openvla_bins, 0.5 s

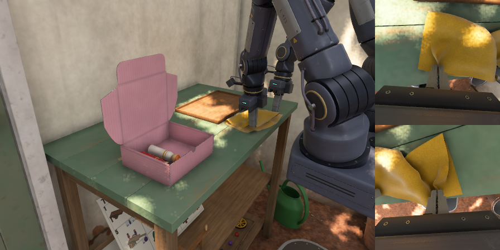R 352 -59 1090, -12 95 29, 67 -14 73, 2. L 237 -8 984, 12 85 52, 67 -45 58, 2. Base. Camera 427, 0 -91 -41

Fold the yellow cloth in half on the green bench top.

128 129 128 129 128 129 97 129 129 128 128 128 129 97 128 128 128
